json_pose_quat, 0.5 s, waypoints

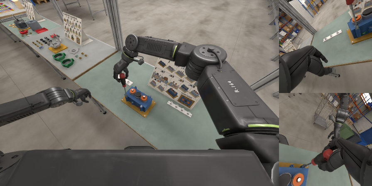R 500 103 1145, 0 -1 -100, -45 89 -1, 29, tips 13 17 104, 20 61 105, 5 57 105, -8 34 56, -18 33 50. L 421 324 1042, 0 0 -100, -99 17 0, 10, tips 13 -24 105, 13 -56 106, 5 -37 62, -9 -34 55, -18 -33 50. Base. Head 0 56. Camera 126 3 1553, 56 0 -83, 0 -100 0
{"right": {"position": [0.500, 0.103, 1.145], "rotation": [0.000, 0.234, -0.972, 0.007], "gripper": 0.029, "thumb": [0.013, 0.017, 0.104], "index": [0.020, 0.061, 0.105], "middle": [0.005, 0.057, 0.105], "ring": [-0.008, 0.034, 0.056], "little": [-0.018, 0.033, 0.050]}, "left": {"position": [0.421, 0.324, 1.042], "rotation": [0.001, 0.645, -0.765, -0.001], "gripper": 0.010, "thumb": [0.013, -0.024, 0.105], "index": [0.013, -0.056, 0.106], "middle": [0.005, -0.037, 0.062], "ring": [-0.009, -0.034, 0.055], "little": [-0.018, -0.033, 0.050]}, "base": [0.000, 0.000, 0.000], "head": [0.000, 0.976]}

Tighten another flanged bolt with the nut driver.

{"right": {"position": [0.499, 0.102, 1.146], "rotation": [0.002, -0.294, -0.956, 0.003], "gripper": 0.008, "thumb": [0.015, 0.046, 0.096], "index": [0.018, 0.045, 0.102], "middle": [0.004, 0.044, 0.100], "ring": [-0.008, 0.034, 0.051], "little": [-0.017, 0.034, 0.046]}, "left": {"thumb": [0.013, -0.023, 0.105], "index": [0.013, -0.055, 0.106], "middle": [0.005, -0.036, 0.062]}, "head": [-0.002, 0.976]}
